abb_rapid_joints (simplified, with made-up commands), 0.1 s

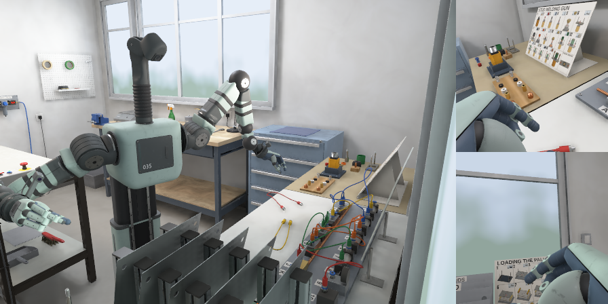R joints 148 125 58 120 38 -10 -54, 446 -388 319, 56 72 -41, 81 -37 46, 17, tips 12 19 105, 13 60 105, 5 37 62, -8 34 55. L joints 165 35 -81 136 -31 39 26, 231 589 178, 60 10 -79, 17 -99 0, 16, tips 13 -19 104, 13 -59 105, 6 -36 62, -8 -34 55. Torso joints 789. Base. Camera 1160 -512 632, -75 62 -25, 64 77 -1
T_ROB_R: MoveAbsJ [148.3,124.8,58.2,120.3,38.3,-10.0,-53.6], v10, fine, tool0;
T_ROB_R: g_MoveTo 16.9;
T_ROB_R: Set_thumb [12.3,18.8,104.7];
T_ROB_R: Set_index [12.6,59.8,105.4];
T_ROB_R: Set_middle [5.5,36.9,61.9];
T_ROB_R: Set_ring [-8.1,34.1,55.3];
T_ROB_L: MoveAbsJ [164.8,34.6,-81.1,135.7,-30.6,39.2,25.5], v10, fine, tool0;
T_ROB_L: g_MoveTo 16.3;
T_ROB_L: Set_thumb [13.1,-18.9,104.1];
T_ROB_L: Set_index [12.9,-59.4,104.9];
T_ROB_L: Set_middle [5.7,-36.3,62.5];
T_ROB_L: Set_ring [-8.1,-33.8,55.1];
Set_torso [789.3];
Set_base [0.0,0.0,0.0];

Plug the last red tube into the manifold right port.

T_ROB_R: MoveAbsJ [148.3,124.6,58.2,120.3,38.4,-9.9,-53.4], v10, fine, tool0;
T_ROB_R: g_MoveTo 16.7;
T_ROB_R: Set_thumb [12.2,18.6,104.8];
T_ROB_R: Set_index [12.0,59.9,105.0];
T_ROB_R: Set_middle [5.4,37.0,62.1];
T_ROB_R: Set_ring [-8.1,34.0,55.4];
T_ROB_L: MoveAbsJ [163.6,46.7,-88.2,130.7,-50.9,36.5,3.8], v500, fine, tool0;
T_ROB_L: g_MoveTo 16.8;
T_ROB_L: Set_thumb [13.2,-19.0,104.1];
T_ROB_L: Set_index [12.8,-59.4,104.8];
T_ROB_L: Set_middle [5.7,-36.3,61.9];
T_ROB_L: Set_ring [-8.1,-33.8,55.2];
Set_torso [788.2];
Set_base [-0.1,0.2,0.0];
